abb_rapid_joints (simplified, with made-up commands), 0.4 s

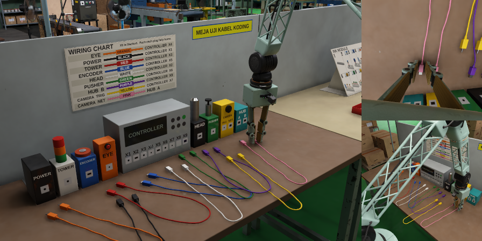R joints 99 49 113 -1 15 8, -89 -716 880, -1 -5 -100, 96 -27 0, 26. Torso joints 230. Base. Camera 1041 232 1540, -56 -74 -37, -79 61 -2
MoveAbsJ [99.2,48.9,112.9,-1.5,15.5,7.9], v10, fine, tool0;
g_MoveTo 26.4;
Set_torso [230.0];
Set_base [0.0,0.0,0.0];

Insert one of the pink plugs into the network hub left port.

g_MoveTo 0.4;
Set_base [-0.2,0.0,0.0];
